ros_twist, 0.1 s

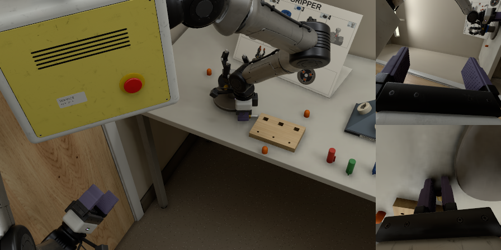R 267 -438 13, 0 0 -100, 94 -35 0, 14. L -28 69 208, 38 -84 37, 37 -23 -90, 94. Base. Camera -683 -27 1100, 66 -15 -73, -31 -95 -9

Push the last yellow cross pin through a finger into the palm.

right_twist: {linear: {x: -0.001, y: 0.003, z: -0.002}, angular: {x: 0.00, y: 0.00, z: 0.00}}
right_gripper: {position: 0.000}
left_twist: {linear: {x: 0.000, y: 0.000, z: 0.000}, angular: {x: 0.00, y: 0.00, z: 0.00}}
left_gripper: {position: 0.094}
cmd_vel: {linear: {x: 0.000, y: 0.000}, angular: {z: 0.00}}
